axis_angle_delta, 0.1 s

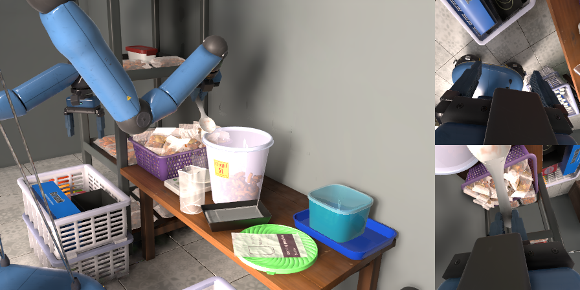R 562 -436 761, 54 34 -77, -52 85 0, 18. L 453 -85 642, 0 0 -100, 0 -100 0, 94. Camera -823 -708 1082, 93 14 -33, 15 -99 2

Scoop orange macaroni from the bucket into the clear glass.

right position: 0.4 -3.8 1.1; rotation: 0.51 -0.85 0.11 9.2; gripper: 0.0
left position: 0.0 0.0 0.0
